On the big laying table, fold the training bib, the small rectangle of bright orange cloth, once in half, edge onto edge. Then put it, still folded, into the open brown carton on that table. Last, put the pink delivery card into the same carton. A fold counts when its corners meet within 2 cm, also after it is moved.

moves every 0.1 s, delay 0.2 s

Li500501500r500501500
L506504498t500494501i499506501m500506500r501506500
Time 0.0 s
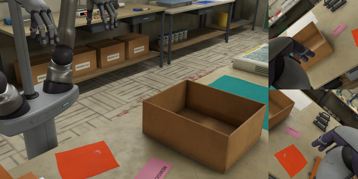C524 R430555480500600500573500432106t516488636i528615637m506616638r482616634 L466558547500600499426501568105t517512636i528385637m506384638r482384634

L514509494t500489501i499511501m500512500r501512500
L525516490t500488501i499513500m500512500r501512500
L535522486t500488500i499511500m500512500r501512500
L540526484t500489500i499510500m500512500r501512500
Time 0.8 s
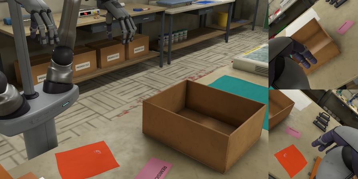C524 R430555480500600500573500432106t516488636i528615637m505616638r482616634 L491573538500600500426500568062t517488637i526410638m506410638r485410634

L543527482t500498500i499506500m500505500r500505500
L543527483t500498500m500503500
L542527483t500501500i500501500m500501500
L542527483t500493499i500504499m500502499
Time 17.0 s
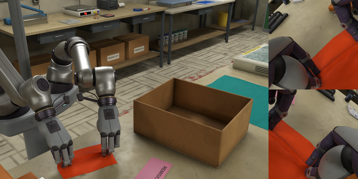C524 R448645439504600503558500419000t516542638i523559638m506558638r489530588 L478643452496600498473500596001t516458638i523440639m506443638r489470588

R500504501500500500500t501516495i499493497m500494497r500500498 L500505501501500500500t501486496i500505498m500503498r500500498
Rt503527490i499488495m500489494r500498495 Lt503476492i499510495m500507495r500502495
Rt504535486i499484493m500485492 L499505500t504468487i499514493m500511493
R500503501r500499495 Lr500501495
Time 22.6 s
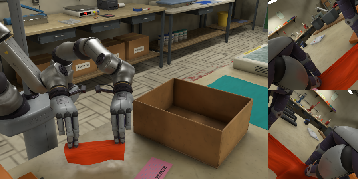C524 R456625435514590459534457417000t517543638i523558639m506555638r489528571 L491623440504590456498544590000t517457637i523443638m505445637r489472571

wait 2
R502500500
R504500500 L499500500
R504500501
R504500501
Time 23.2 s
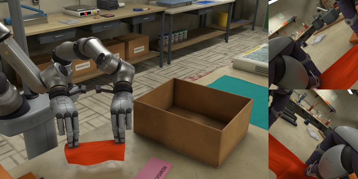C524 R457625435514590459534457417000t517543638i523558639m506555638r489528571 L491623440505590456498544590000t517457637i523443638m505445637r489472571

hold
R501500500 L499500500
hold
hold
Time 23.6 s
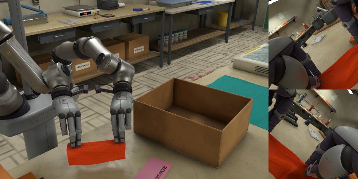C524 R458625436513590459534457417000t517543638i523558639m506555638r489528571 L491623440505590456498544590000t517457637i523443638m506445637r489472571

hold
hold
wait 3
R499500503502499501500 L499500503502500501500
R498499506504498501500 L497500508504499501500
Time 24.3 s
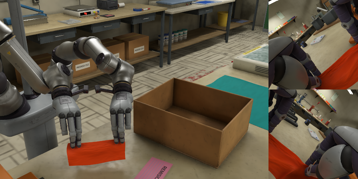C524 R458625436513590459534457417000t517543638i523558639m505555638r489528571 L490623440505590456498544590000t517457637i523443638m506445637r489472571

R496498510505497502500 L495499514505497502500
R495499512507496503500 L494498517507496503500
R495499513508495503500 L494498518508495503500
R495499513508495503500 L493498518508495503500
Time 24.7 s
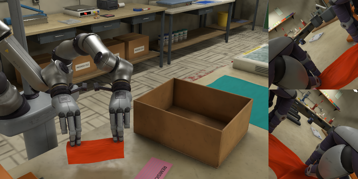C524 R457625439512593465538463415000t517543638i523558639m505555638r489528571 L489623445503592462494538592000t517457637i523443638m506445637r489472571

R496499514508496503500 L493498519508496502500m500512493
R496499513508496503500 L493499518508496502500
R495499513508495502500 L493499518508496503500
R495499513508495503500 L493499518508496503500
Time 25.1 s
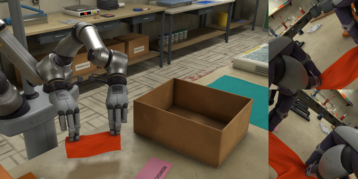C524 R454625445510597477546475415000t517543638i523559639m506555638r489528571 L486623453501596473487527595000t517457637i523443638m506445637r489472571

R495499513508496503500 L494499518508496503500
R495499513508496503500 L494499518509495503500
R495500513508495503500 L493499518508495503500
R496500513508495503500 L493499518508496503500
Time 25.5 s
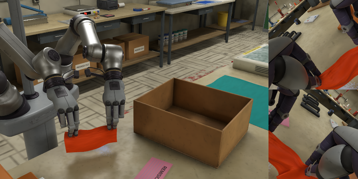C524 R452624452507599489552487416000t517543638i523559639m505556638r489528571 L483623462498599485479514597000t517456637i523442638m505445637r489472571

R496500513508496503500 L494499518508496503500
R495499513507496503500 L494500518508496503500
R495499514508495503500 L493499518508496503500
R495500513508496503500 L493499518508496503500
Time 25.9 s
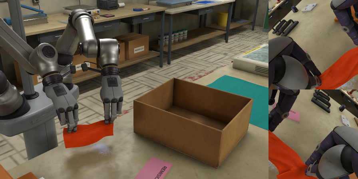C524 R450624458503600501558500419000t516544638i523559639m506556638r489528571 L479622470494600496472502596000t517456637i523442638m506445637r489472571

R496500513508496503500 L494499517508496502500
R496500512507496503500i498481492 L495499516507496502500
R497500508505497502500 L496500511505497502500
R498500505 L498500506503499501500
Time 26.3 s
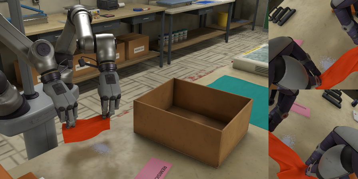C524 R447624464498599513563511423000t516544638i523559639m505556638r489528571 L476622478489599507466490594000t517456637i523442638m505445637r489472571

R499500502501499501500 L499500502502500501500
hold
hold
hold
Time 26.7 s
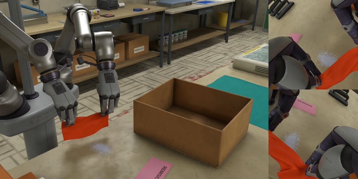C524 R446624466496599516565515425000t516544638i523559639m505556638r489528571 L475622481487599511465485592000t517456637i523442638m505445637r489472571

hold
hold
hold
hold
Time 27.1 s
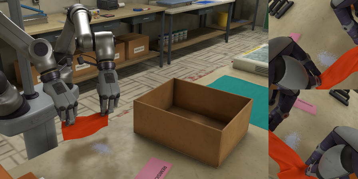C524 R446624466496599516565515425000t516544638i523559639m505556638r489528571 L475622481487599511465485592000t517456637i523442638m506445637r489472571

hold
hold
hold
hold
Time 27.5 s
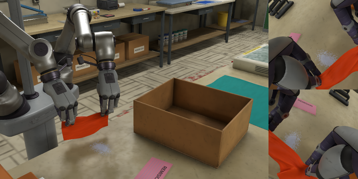C524 R446624466496599516565515425000t516544638i523559639m506556638r489528571 L475622481487599511465485592000t517456637i523442638m505445637r489472571

R500500500500495500500
R500500500500490500500
R501500499500486500500
R501500500500483500500
R501500501500483500500
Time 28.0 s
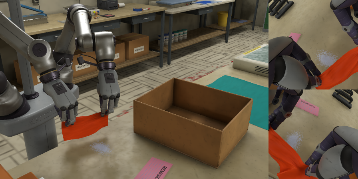C524 R446624466494599516572515432000t516544638i523559639m506556638r489528571 L475622481487599511465485592000t517456637i523442638m505445637r489472571

R500500501500483500500m500485491
R500500500500484500500
R500500500500487500500
hold
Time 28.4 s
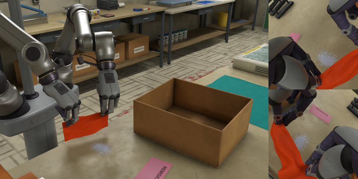C524 R447624466491599514587515453000t516544638i523559639m506556639r489528571 L475622481487599511465485592000t517456637i523442638m505445637r489472571

R500500501500498500500
hold
R500500500
hold
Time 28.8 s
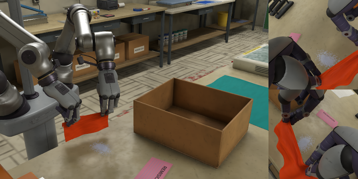C524 R447624466490599513591514461000t516544638i523559639m506556639r489528571 L475622481487599511465485592000t517456637i523442638m505445637r489472571

hold
hold
hold
hold
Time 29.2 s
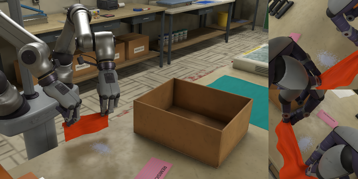C524 R447624466490599513591514461000t516544638i523559639m506556639r489528571 L475622481487599511465485592000t517456637i523442638m506445637r489472571

hold
hold
hold
R502506496503500501500 L503508496500500499500
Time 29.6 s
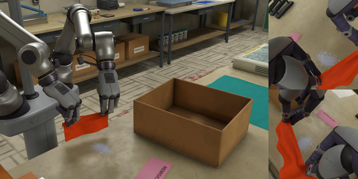C524 R447624466490599513591514461000t516544638i523559639m505556639r489528571 L475622481487599511465485592000t517456637i523442638m506445637r489472571

R504511492505501502500 L506515490
R506514489505502502500 L509517486499499499500
R507514487504502502500 L510514484498499499500
R509514482502501501500 L511514482498500499500
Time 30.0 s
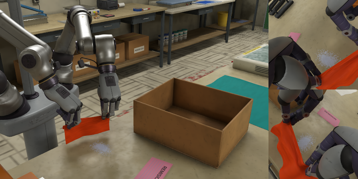C524 R448627464488598517590518460000t516544638i523559639m505556639r489528571 L477626478488599511464485592000t517456637i523442638m506445637r489472571

R511513480499500499500 L511513481498500499500
R512515479498500498500 L511514481498500499500
R512515480497500499500 L510514482497500498500
R511516479497500499500 L510515482497500498500
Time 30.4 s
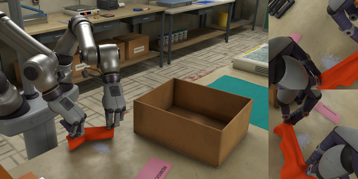C524 R452633456488597519589519459000t516544638i523559639m505556639r489528571 L482632470489599508464488592000t517456637i523442638m506445637r489472571

R511516481497500498500 L510514484497500498500
R510516482497500498500 L509515485
R508514486 L507512487498500499500
R504508491498500499500 L504507493
